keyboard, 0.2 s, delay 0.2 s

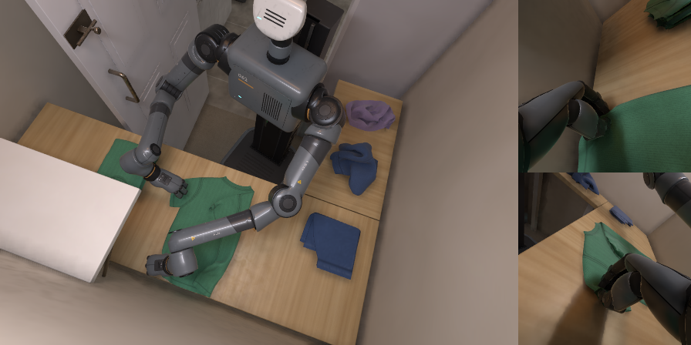R -231 1071 307, 3 100 -2, 91 -4 -41, 0, tips 18 43 120, 25 59 123, 6 59 123, -14 59 121. L -255 1072 28, 1 100 0, 100 -1 8, 1, tips 18 -43 120, 25 -59 123, 6 -61 123, -14 -60 121. Base. Camera 1887, 8 94 33, 100 -8 0

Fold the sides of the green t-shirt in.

R> d1 s1 thumb 0 1 -1 index -1 -1 0 ring 0 -1 0 L> d2 x1 thumb 0 -1 0
